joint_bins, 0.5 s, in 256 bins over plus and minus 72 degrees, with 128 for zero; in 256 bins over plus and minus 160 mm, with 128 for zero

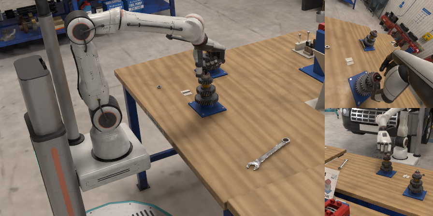R joints 9 -11 118 17 58 -75, 528 36 167, 0 0 -100, 83 56 0, 26, tips 23 34 155, 24 100 156, 9 62 105, -14 57 94, -30 55 84. Torso joints 380. Base. Camera -258 -1470 998, 31 81 -50, 91 -40 -10

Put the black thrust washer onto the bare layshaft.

123 120 133 116 115 167 49 128 128 128 128 128 128 128 128 128 128 128 128 128 128 128 128 128 128 128
